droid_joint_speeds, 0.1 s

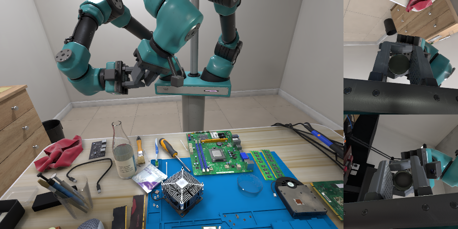R joints 4 50 72 73 85 -66, 699 -99 1041, -2 100 6, -55 -6 83, 30. L joints -22 55 56 23 68 56, 728 -81 1050, -10 -65 -75, 69 -59 42, 30. Camera 1205 115 1205, -85 -20 -49, -20 98 -5

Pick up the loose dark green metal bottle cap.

[0.00, 0.00, 0.00, 0.00, 0.00, 0.00, 0.46, 0.00, 0.00, 0.00, 0.00, 0.00, 0.00, 1.00]
